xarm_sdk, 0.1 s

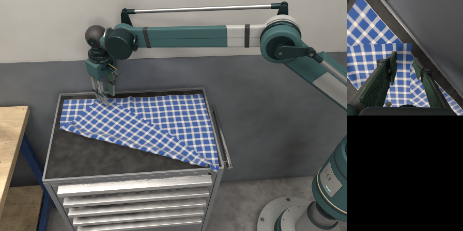R 1116 -377 53, 0 -1 -100, -69 -73 1, 47. Camera 963 621 1014, -10 -66 -74, -99 11 4
arm.set_servo_cartesian([1116.4, -376.8, 53.4, 179.5, -0.5, -43.5])
arm.set_gripper_position(246)

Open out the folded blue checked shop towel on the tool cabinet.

arm.set_servo_cartesian([1116.4, -377.0, 32.4, 179.3, -0.3, -43.4])
